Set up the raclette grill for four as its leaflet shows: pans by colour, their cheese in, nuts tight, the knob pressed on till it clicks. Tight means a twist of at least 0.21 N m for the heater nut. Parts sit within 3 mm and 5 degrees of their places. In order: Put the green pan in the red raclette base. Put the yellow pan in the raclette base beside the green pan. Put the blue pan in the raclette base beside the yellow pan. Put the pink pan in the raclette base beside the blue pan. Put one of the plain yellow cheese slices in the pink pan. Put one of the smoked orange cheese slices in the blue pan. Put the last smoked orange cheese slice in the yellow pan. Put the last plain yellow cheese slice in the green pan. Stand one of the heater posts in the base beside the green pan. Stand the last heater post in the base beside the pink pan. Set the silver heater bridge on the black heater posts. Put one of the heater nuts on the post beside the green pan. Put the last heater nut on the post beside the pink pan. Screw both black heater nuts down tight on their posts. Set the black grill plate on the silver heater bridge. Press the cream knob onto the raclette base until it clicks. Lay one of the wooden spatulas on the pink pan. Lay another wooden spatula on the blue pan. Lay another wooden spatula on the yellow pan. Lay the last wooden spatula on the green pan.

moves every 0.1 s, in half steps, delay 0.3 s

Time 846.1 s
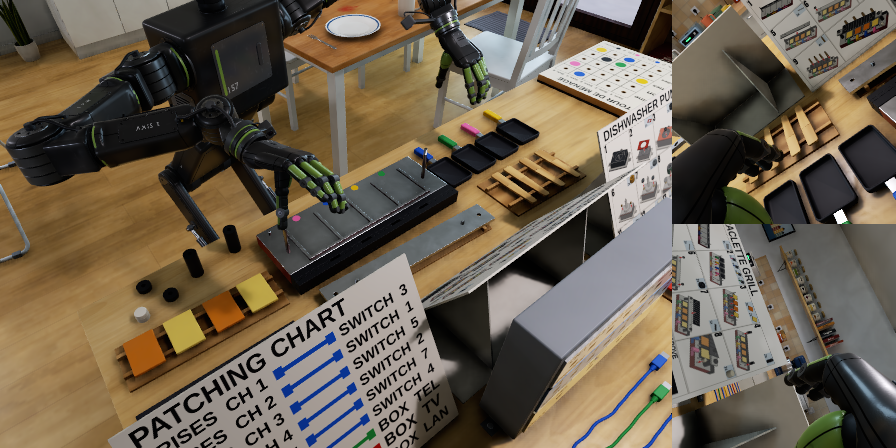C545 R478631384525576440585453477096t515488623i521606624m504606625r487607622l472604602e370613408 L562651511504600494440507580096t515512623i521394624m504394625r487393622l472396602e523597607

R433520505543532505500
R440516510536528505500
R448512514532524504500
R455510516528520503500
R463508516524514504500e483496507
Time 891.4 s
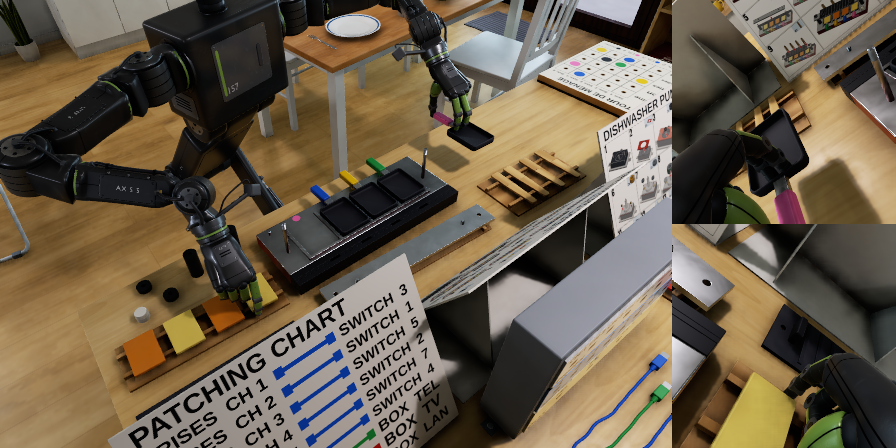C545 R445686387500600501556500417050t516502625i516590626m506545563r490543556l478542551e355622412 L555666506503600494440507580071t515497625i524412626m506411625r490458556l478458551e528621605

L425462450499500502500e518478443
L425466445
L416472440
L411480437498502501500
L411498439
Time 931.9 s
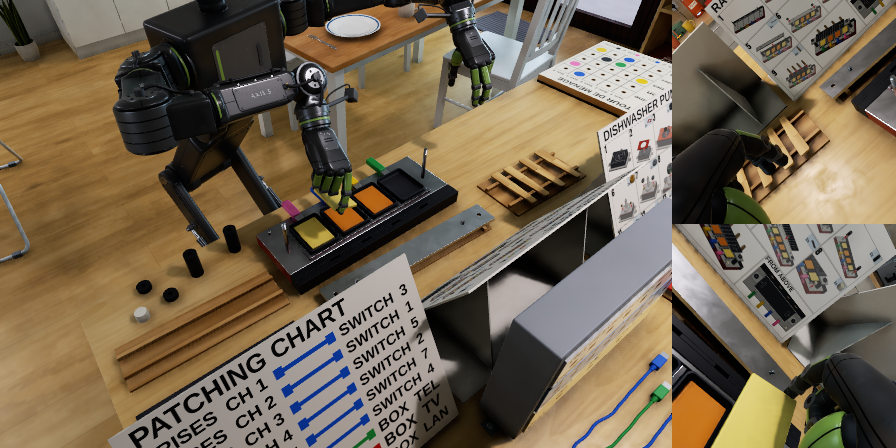C545 R487658429479597485559500419049t515504625i515591626m506545563r490542556l478542551e418603415 L566649508500600500455500589088t515505624i524402625m506401625r490460566l479461559e531619599

R579516572495500505500e591514585
R582512573493498506500e585524593
R576514569495498505500e577542593
R549524545497498503500e548546564
R524530521e523548531
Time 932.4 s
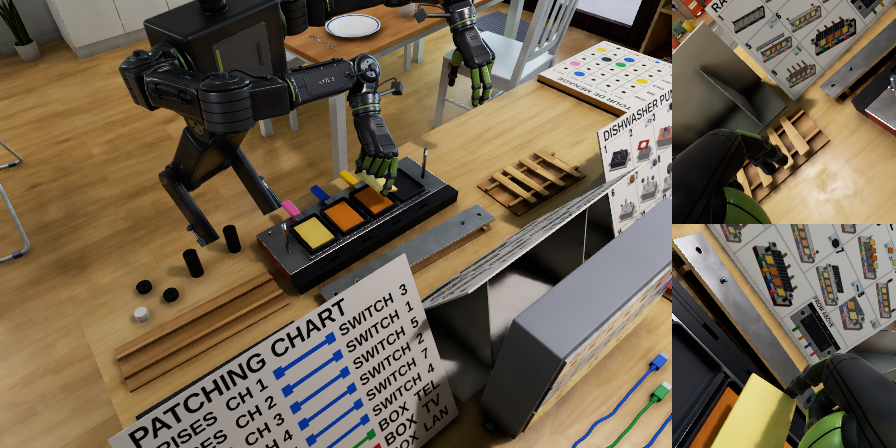C545 R510665448472594481559501419049t515504625i515591626m506545563r490542556l478542551e446607434 L566649508500600500455500589088t515505624i524402625m506401625r490460566l479461559e531619599

R505518505
R498506499
hold
hold
hold
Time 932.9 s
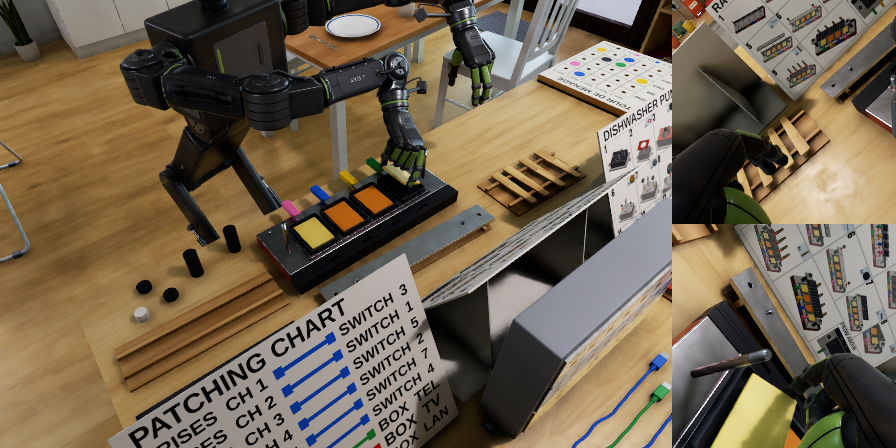C545 R522671459469592478560501420049t515504625i515591626m506545563r490542556l478542551e457617448 L566648508500600500455500589088t515505624i524402625m506401625r490460566l479461559e531619599

hold
R495498497
hold
R495498497
hold
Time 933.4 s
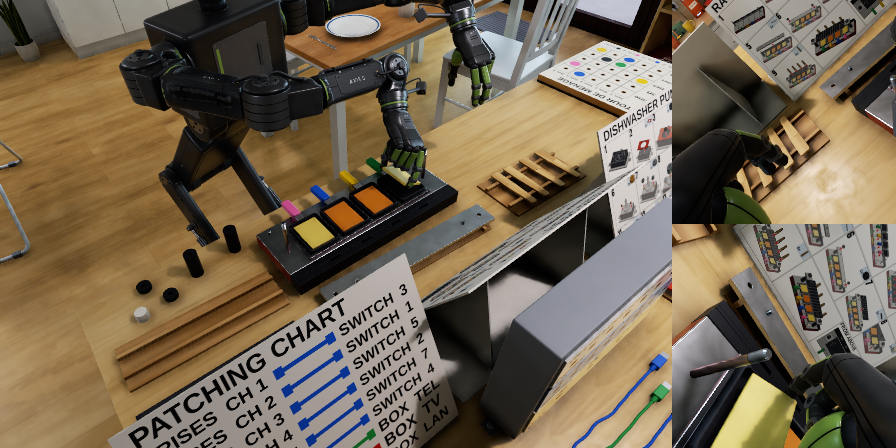C545 R522671459470593478560501420049t515504625i515591626m506545563r490542556l478542551e457617448 L566649508500600500455500589088t515505624i524402625m506401625r490460566l479461559e531619599

hold
hold
R498508499504500493500
R498520499509500487500
R497520497
R498512499503500495500
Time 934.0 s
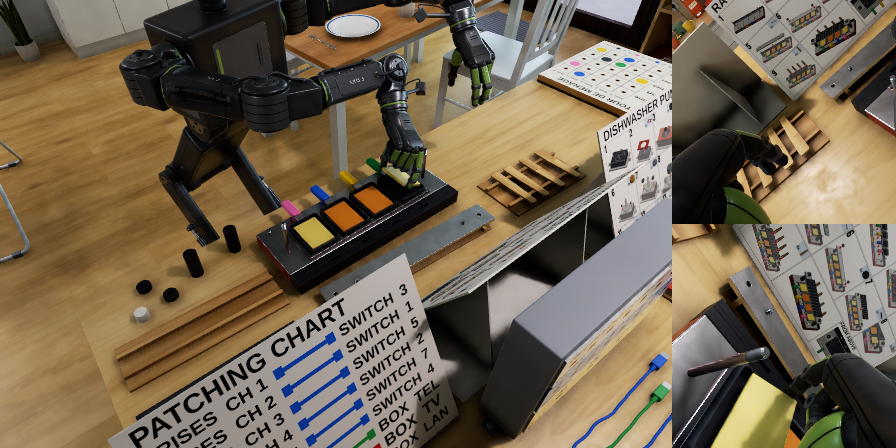C545 R522671458470593478560501420049t515504625i515591626m506545563r490542556l478542551e457617447 L566649508500600500455500589088t515505624i524402625m506401625r490460566l479461559e531619599

hold
hold
hold
hold
Rt501513500i500487501
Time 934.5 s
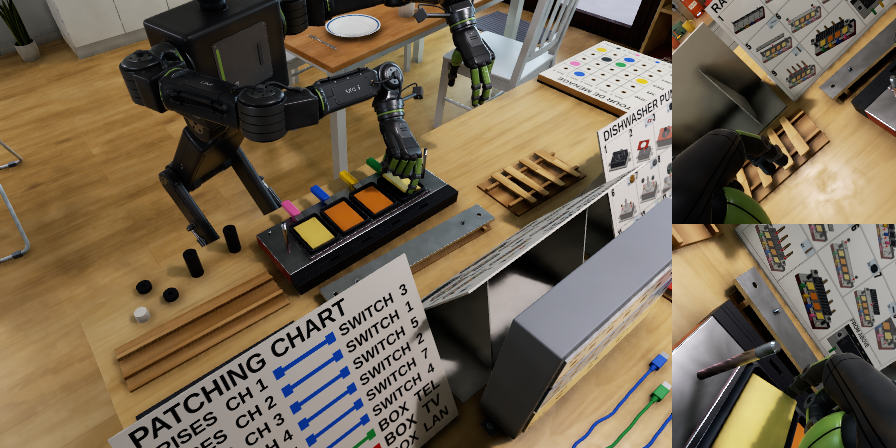C545 R523675458476595482560500420049t515504625i515591626m506545563r490542556l478542551e455620444 L566649508500600500455500589088t515505624i524402625m506401625r490460566l479461559e531619599

Rt500505500i500496500
Rt500499500i500501500
Rt500497500i500503500
Rt500495500i500504500
hold
Rt500496500i500501500m500499504r500498502l500499501
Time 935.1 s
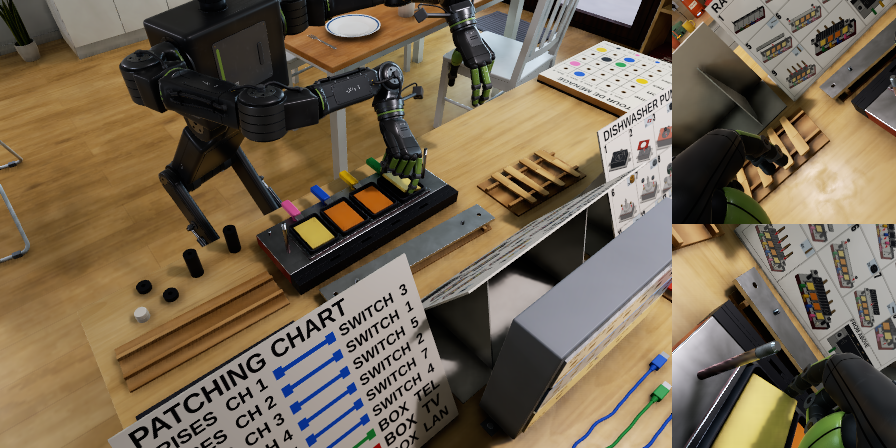C545 R523675458476595482560500420051t515503624i515593625m506545563r490542556l478542551e455620444 L566649508500600500455500589088t515505624i524402625m506401625r490460566l479461559e531619599

Rm500499506r500498506l500500503
Rm500500506l500499503
Ri500501500m500500506l501498506
R496492499m500499505r500500502 L491498498
R495472497m500499504r500500502l500500503 L461504486500498500500
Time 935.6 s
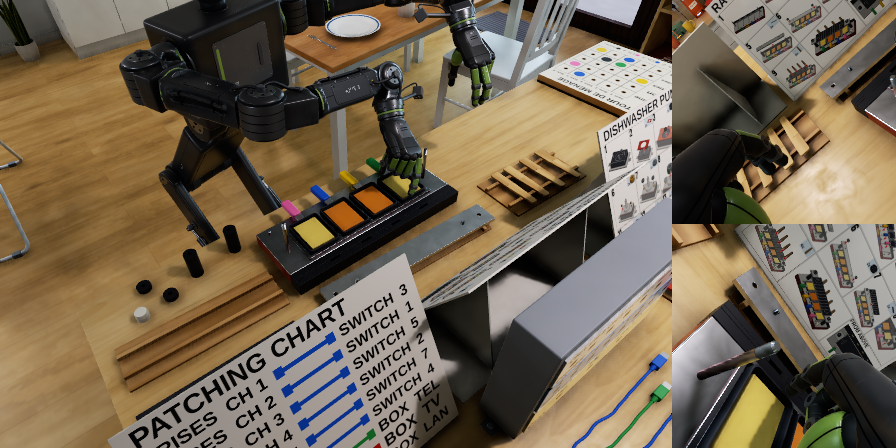C545 R523675458476595482560500420058t515497624i515596626m506544566r490540558l478541552e455620444 L566649508500600500455500589088t515505624i524402625m506401625r490460566l479461559e531619599

R490454492r500500502l500500502 L428510471500496500500
R460452475503496497500m500500501r500500502 L403516462500494500500
R430460456505490495500r500500502e440474423 L392520458500494500500
R407468446507488494500r500500502e418478408 L389522457502494499500
R394474445509486494500e401486406 L392522458500494500500
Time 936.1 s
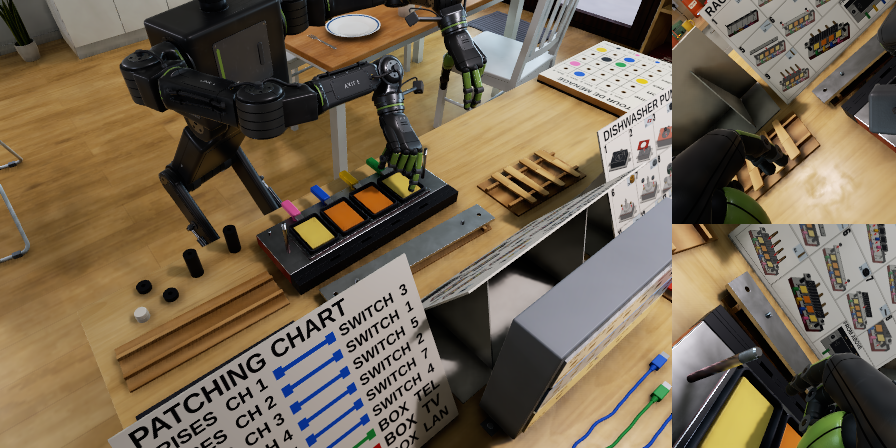C545 R522670458476595482560500420059t515497624i515598625m506543574r490540564l478540558e454617443 L559650505500600500453500588088t515505624i524402625m506401625r490460566l479461559e531619598

R394478445509486494500l501500500e390496413 L398518459500492500500
R398478444509486494500e383496426 L396518457500492500500
R403478445509486495500 L396516457500494500500
R406478449509486495500 L396518459501494502500e511498410
R404476449509486494500 L394518458501494502500e506496397
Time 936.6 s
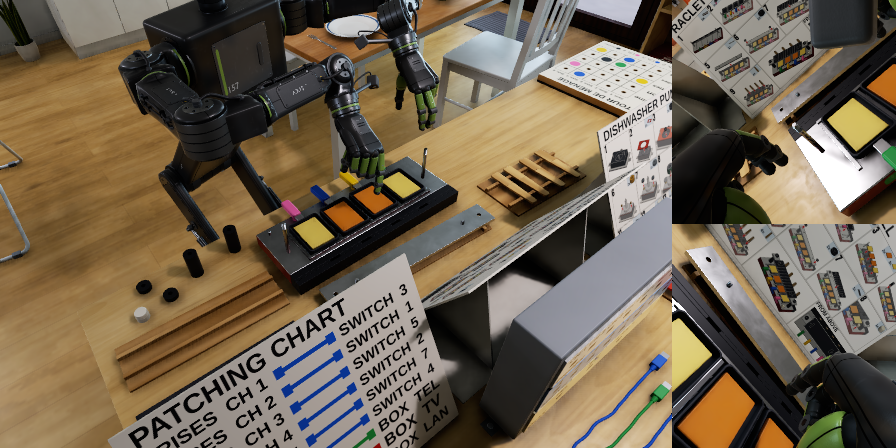C545 R499662444484598485569500427059t515497624i515598625m506543574r490540566l478539559e431613419 L531656493500600500448500585088t515505624i524402625m506401625r490460566l479461559e534620589

R403476447509486494500 L393514456500494500500e495496381
R401480446509486494500 L396518457500492500500e486502376
R401482446509486494500 L397520457500492500500e474508372
R401482446509486494500 L397522457500494500500e465508375
R403486445509486494500 L400520458500494500500e453510378
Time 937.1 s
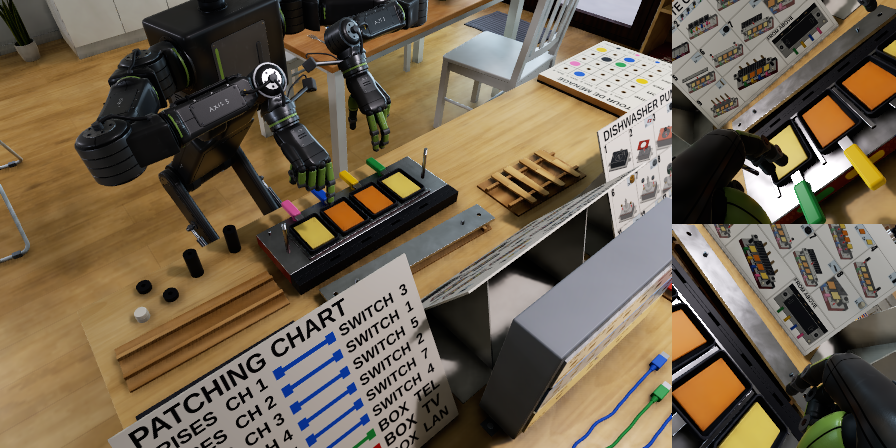C545 R474656430491599491578501437059t515497624i515598625m506543574r490540566l479539559e395613406 L503661482500600500443500582088t515505624i524402625m506401625r490460566l479461559e536620562

R410492449507488494500 L412516465500494500500e452504397
R421500459507490496500 L430508471e452492420
R455500477503494497500 L463502485500498500500e472490456
R486498493 L489500497e490496484
L503500503e500500500
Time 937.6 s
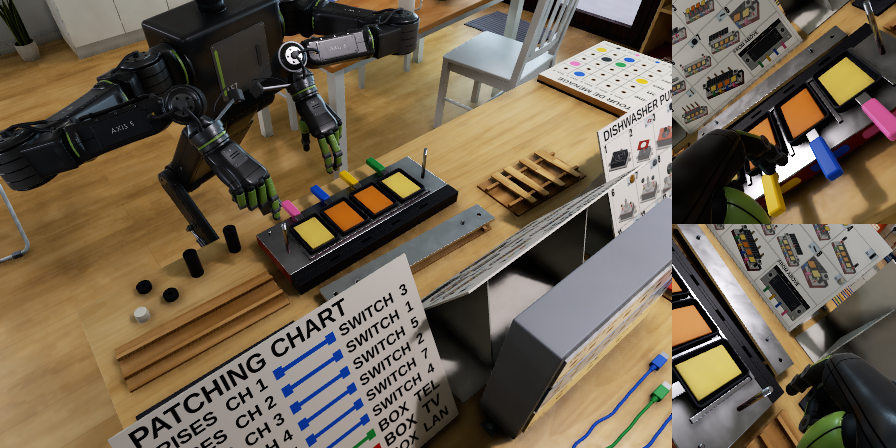C545 R448653415499600498585500448059t515497624i515598625m506543574r490540566l479539559e354618413 L476667470500600500438500578088t515505624i524402625m506401625r490460566l479461559e526622530

Le500498500
hold
hold
hold
hold
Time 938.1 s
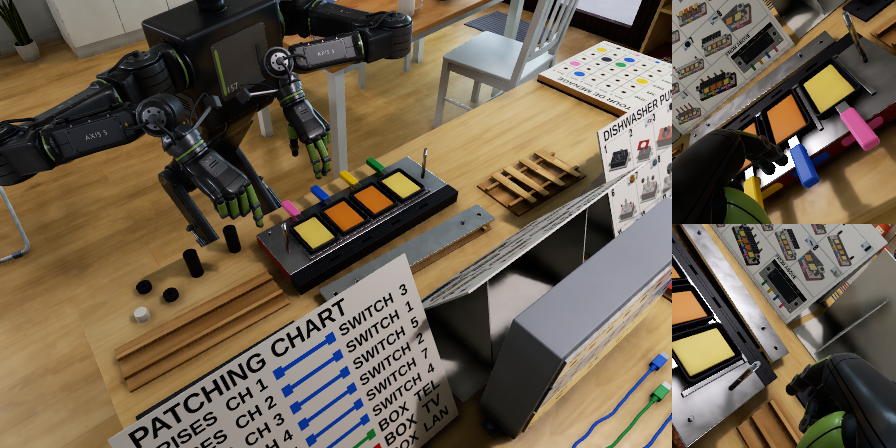C545 R442654412500600500587500450059t515497624i515598625m506543574r490540566l479539559e346619417 L472668468500600500437500577088t515505624i524402625m506401625r490460566l479461559e523620525

R503498505 L503500503
R504498507 L503500505
hold
L501498504
hold
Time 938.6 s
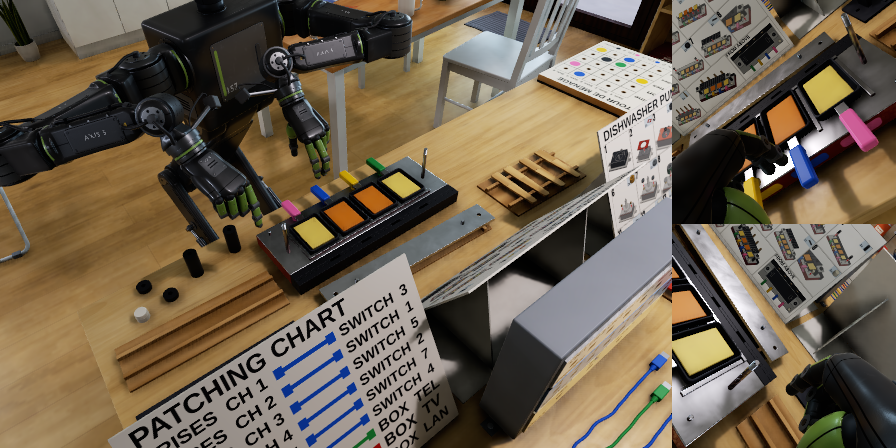C545 R442653412500600500587500450059t515497624i515598625m506543574r490540566l479539559e346619417 L471667467500600500437500578088t515505624i524402625m506401625r490460566l479461559e523620525

hold
B501497497
B504489485
B508476467
L495500495500500500500 B511463451
B513454440
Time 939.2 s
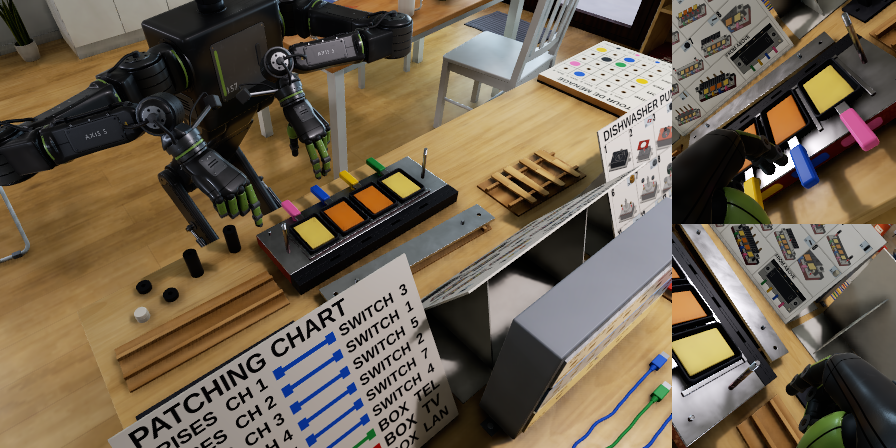C545 R441653412500600500586500450059t515497624i515598625m506543574r490540566l479539559e346619417 L471667467500600500437500578088t515505624i524402625m506401625r490460566l479461559e523620524

B513452436
B513453438
B511460446
R505494511 B508471461
B505484478
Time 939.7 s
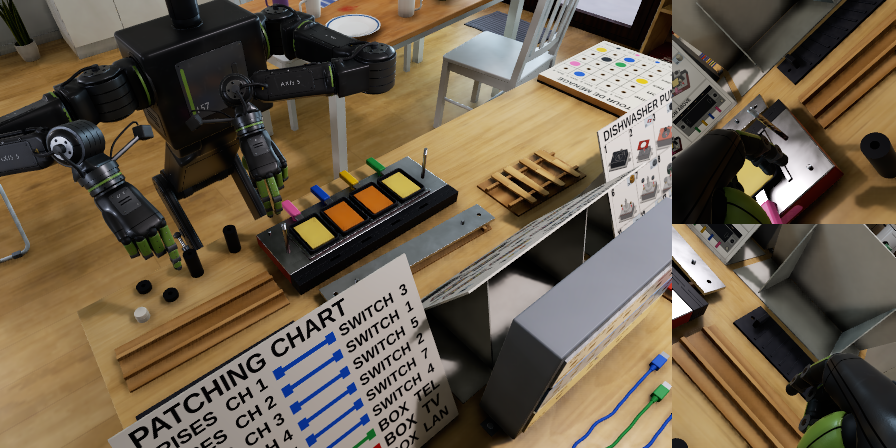C545 R406654387500600500574500433059t515497624i515598625m506543574r490540566l479539559e317619413 L446668435500600500454500589088t515505624i524402625m506401625r490460566l479461559e510620487

hold
hold
hold
hold
hold
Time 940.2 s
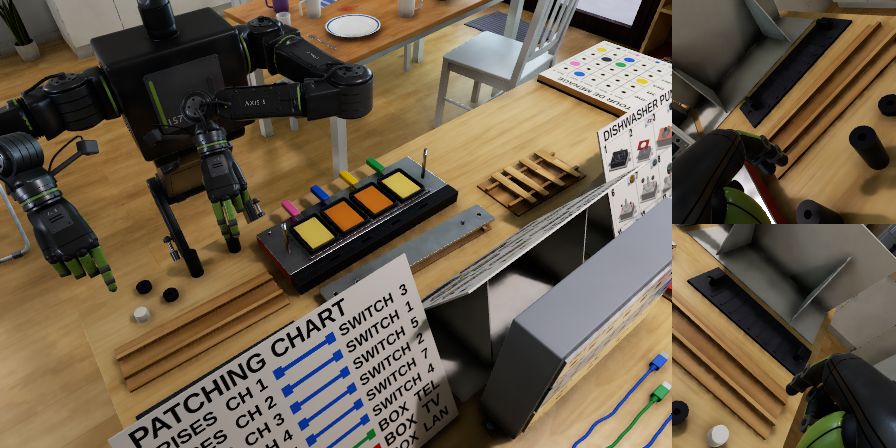C545 R387654380500600500568500426059t515497624i515598625m506543574r490540566l479539559e297619413 L432667424500600500463500593088t515505624i524402625m506401625r490460566l479461559e499620463

hold
hold
hold
hold
hold
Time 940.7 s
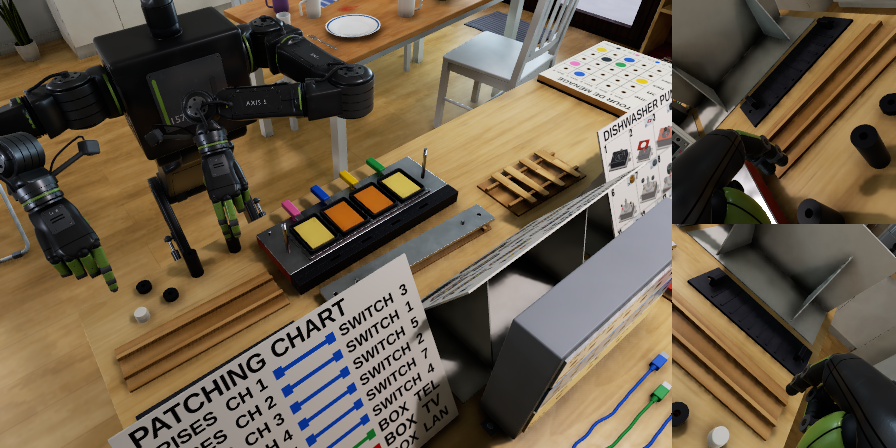C545 R387654379500600500568500426059t515497624i515598625m506543574r490540566l479539559e297619413 L432668423500600500463500593088t515505624i524402625m506401625r490460566l479461559e498620463

L496496501t500488500i500512500m500512500
L496492499
L498494499t500489500i500511500m500512500
Lt500490500i500511500m500512500
L501498504t500489500i500511500m500511500
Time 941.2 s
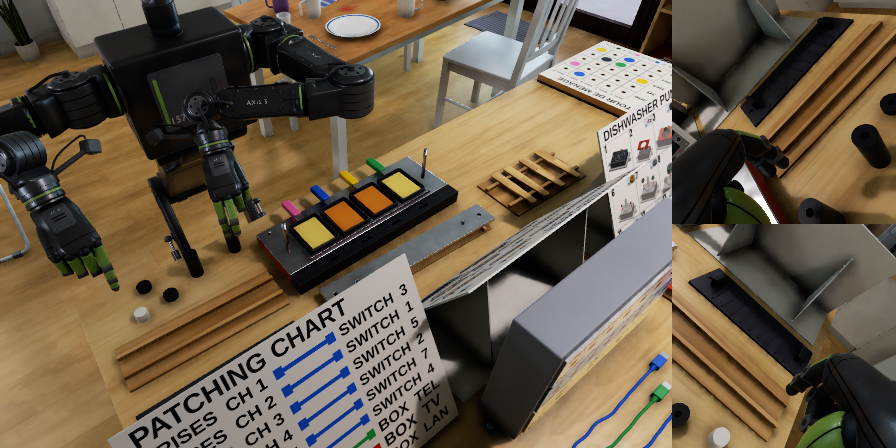C545 R387654379500600500568500426059t515497624i515598625m506543574r490540566l479539559e297619413 L432667424500600500463500593075t515498625i524409626m506408625r490460566l479461559e498620463

Lt500499500i500501500m500501500
Lt500494499i500503499m500503499r500500499l500500499
Lt500497500i500503500m500503500r500500501l500500501
Li500504500
Lt500496500i500502500m500502500r499500500l500500501
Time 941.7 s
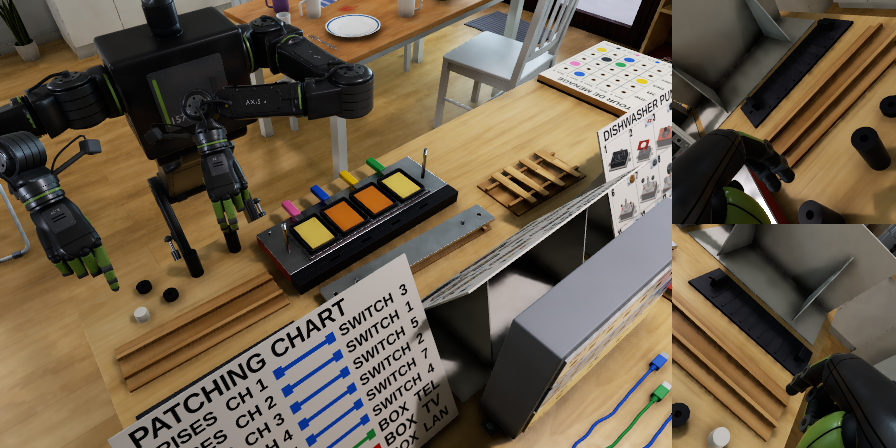C545 R387654380500600500568500426059t515497624i515598625m506543574r490540566l479539559e297619413 L432667423500600500463500593051t515486625i524421626m506421625r490460566l479461559e498620462

L499510502t499500500
L494534502
L496546501500498500500t500501500
L501540502
L501532502
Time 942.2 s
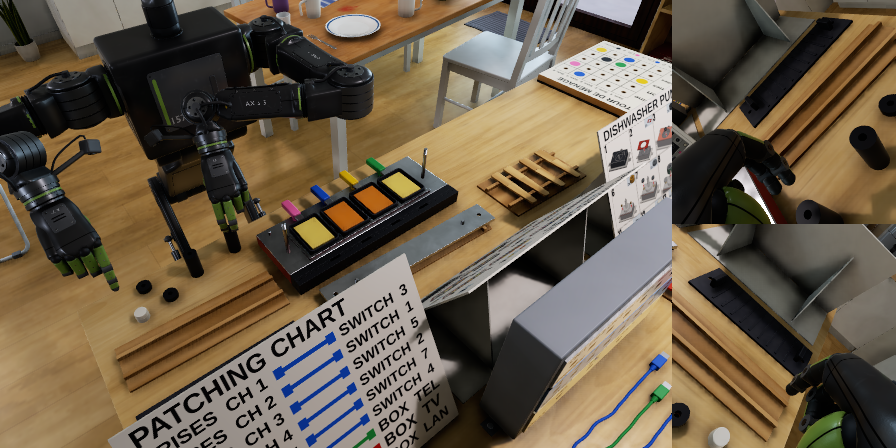C545 R387654380500600500568500426059t515497624i515598625m506543574r490540566l479539559e297619413 L431669423500600500463500593041t515481625i524425625m506425625r490460566l479461560e498620462

L501532502
L501524502
hold
hold
hold
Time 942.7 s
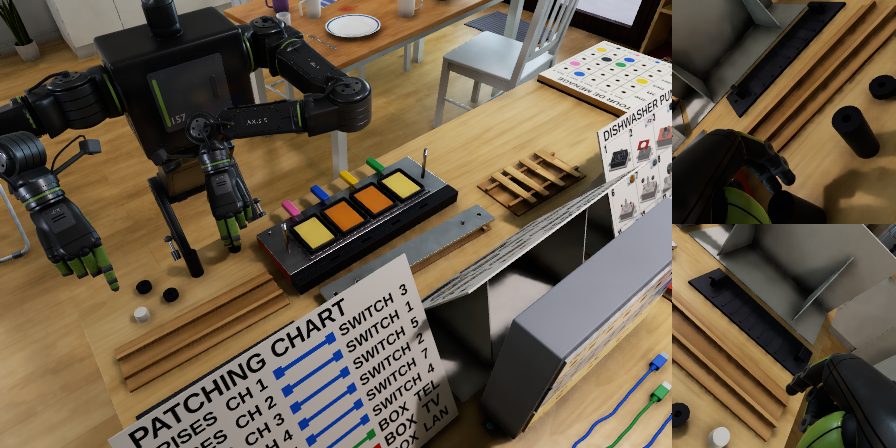C545 R387654380500600500568500426059t515497624i515598625m506543574r490540566l479539559e297619413 L431680423500600500462500593042t515482624i524425625m506425625r490460566l479461560e497627462

L501498504t500488500i500511500m500511500
L501500504
Lt500492500i500508500m500508500
Lt500495499l500500499
Lt501490497i499503499m500504498r500499498l500500497
Lt501484495i499506498m500507497r501500497l501500497
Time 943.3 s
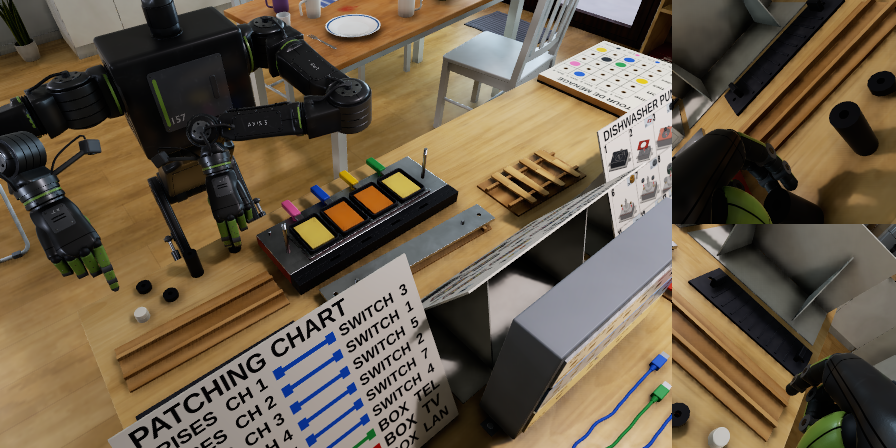C545 R387654380500600500568500426059t515497624i515598625m506543574r490540566l479539559e297619413 L431680423500600500462500593025t515473625i524433625m506433625r490460566l479461560e497628462

hold
Lt500488496i499506498r500500497l501499497
Lt500491498i499505499r500500497
Ll500500498
Lm500506498r500500497l500500498
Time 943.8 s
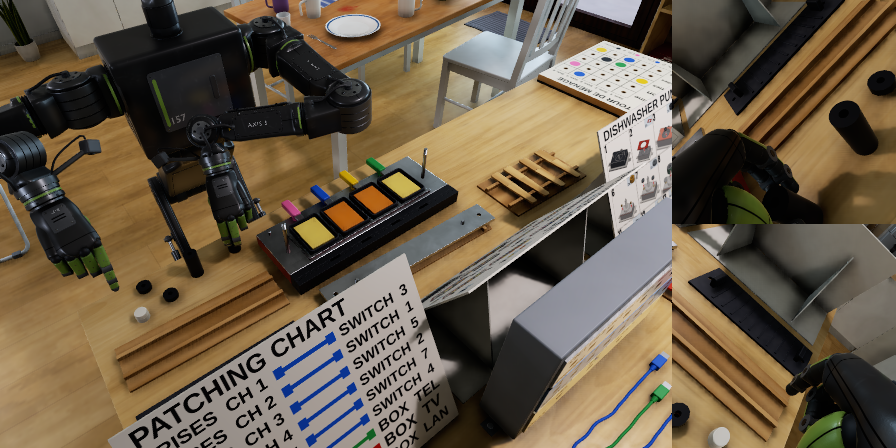C545 R387654379500600500568500426059t515497624i515598625m506543574r490540566l479539559e297619413 L431680423500600500462500593020t516469624i523435625m506434625r490460563l479461557e497628462

R507500511500494500500 L501490504i500504499l500500498
R520506522500480500500 L505474505
R532512533500470500500 L522454511r500499498l500499498e518468512
R535516538500464500500 L549438522500498500500e542458532
R537518540500462500500 L569440533500496500500e559460552
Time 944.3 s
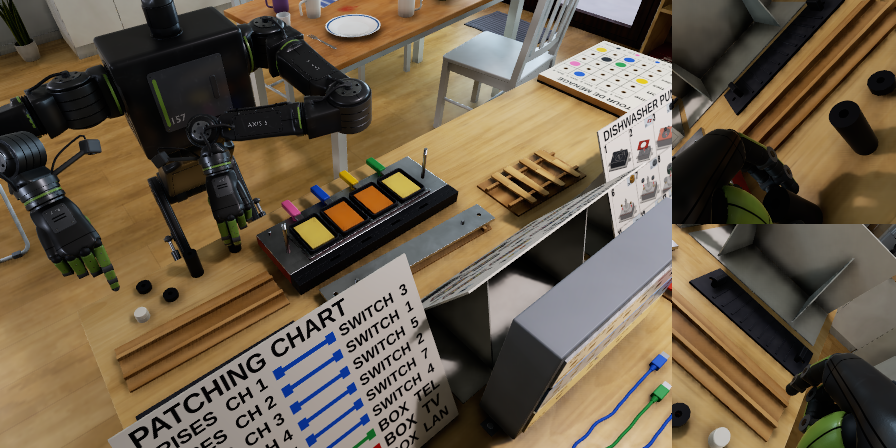C545 R388654380500600500569500427059t515497624i515598625m506543574r490540566l479539559e297619413 L431680423500600500462500593020t515470624i523436625m506435625r490460559l479460553e497628462

R537518540500462500500 L578454537500494500500t500489497r499499499l500499499
R537518540500460500500 L583466540500494500500t500487496i499505498m500507497
R536516540500460500500 L586474541500494500500t501485495i499506498m500508497r499499499
R536514542500462500500 L590474542500494500500t500490497i499504499m500506498r500498499
R536514542499462498500 L592476542500494500500
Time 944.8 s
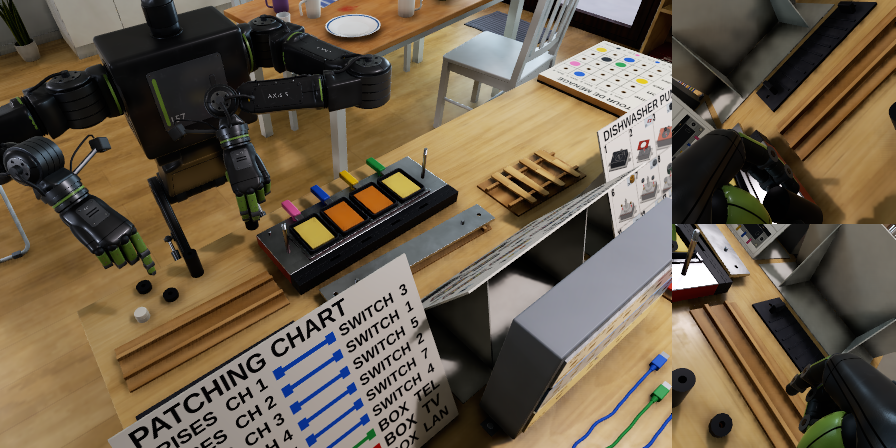C545 R397659389500600500588500453059t515497624i515598625m506543574r490540566l479539559e301619410 L444667429500600500460500592020t515470624i524436625m506435625r490459557l478459551e509619473

R536516542500460500500 L594476541500494500500
R534518541500462500500 L593474539500492500500e538490618
R533516537502464499500 L593472537502492499500e526490615
R531514531502468499500 L591474540502494499500e517496618
R523510523500478500500 L590478542500494500500e506500616
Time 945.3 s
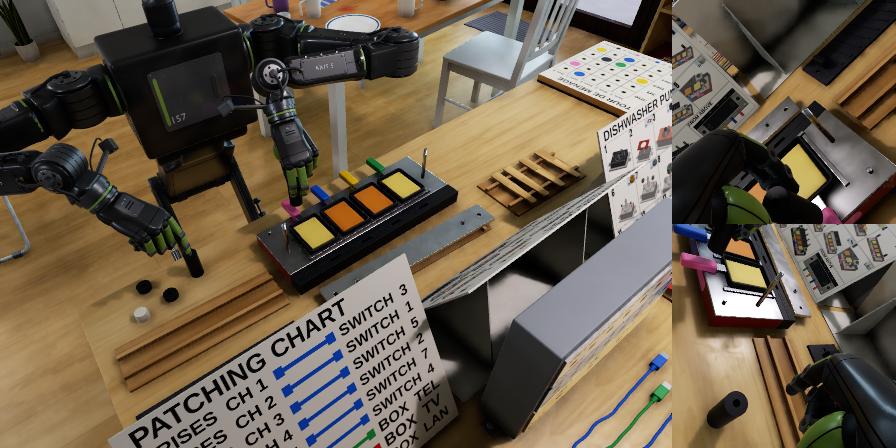C545 R407663400499600500599501489059t515497624i515598625m506543574r490540566l479539559e308620404 L469660440500600500455500589020t515470624i523436625m506435625r490457556l478458551e524618500

R509504512 L590480544499494498500t501489497
L592476544499492498500t500490498
L590478542500492500500t500489497
L591476538500494500500t501487496i500505498m499507497
L590476534500494500500t501486496i499506498m499508497
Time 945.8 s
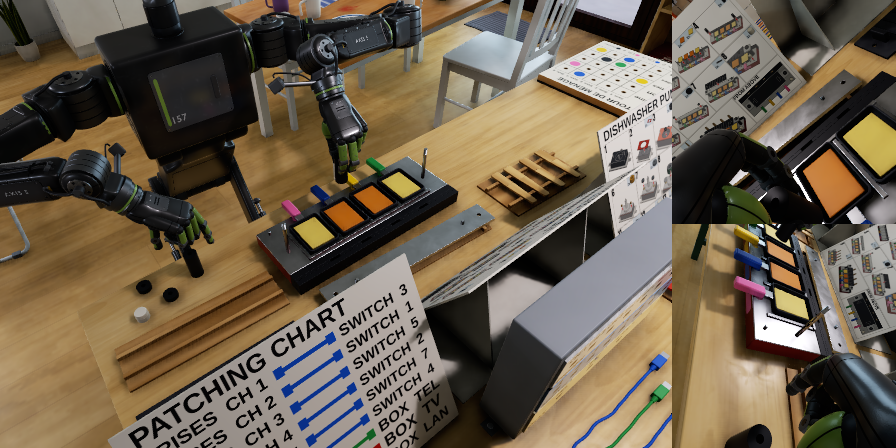C545 R414667406499600500599501512059t515497624i515598625m506543574r490540566l479539559e315622399 L494654450500600500449500586020t515470624i523436625m506435625r490457556l478458551e528617532

L590476534500494500500t501485496m500509497
L593478537499494498500
L591480540499492498500
R499498502 L589480538500492500500
L568490531
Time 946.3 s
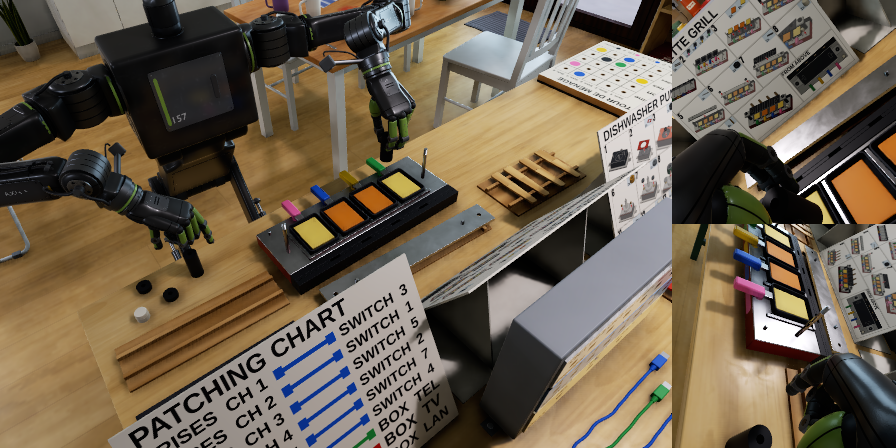C545 R413667406499600500599501512059t515497624i515598625m506543574r490540566l479539559e315622399 L519649460499600500444500583019t515470624i523436625m506435625r490457556l478458551e523619553

L536506519499498498500
L513512509499498498500
Lt500488496i500505499m499508497
Lt500491497i500503499m499506497
hold
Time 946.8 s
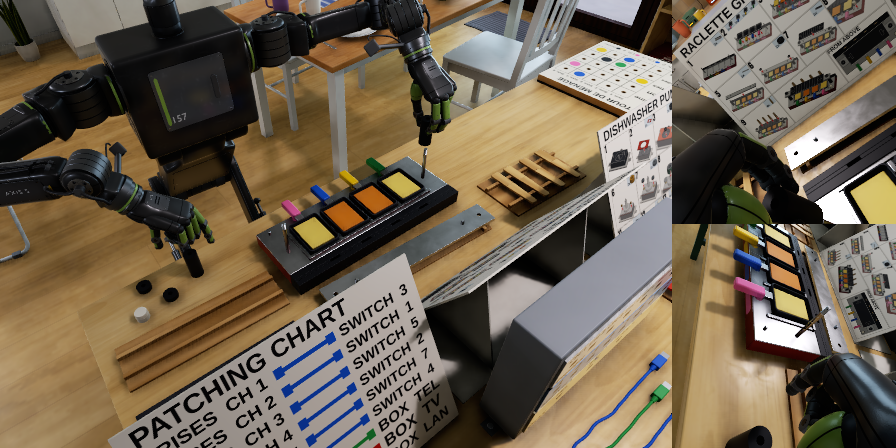C545 R414667407499600500599501512059t515497624i515598625m506543574r490540566l479539559e315622399 L539646469500600500440500580019t515470624i523436625m506435625r490457556l478458551e519619562

Lm500506498
hold
hold
R496498499 L496496499
L493496498
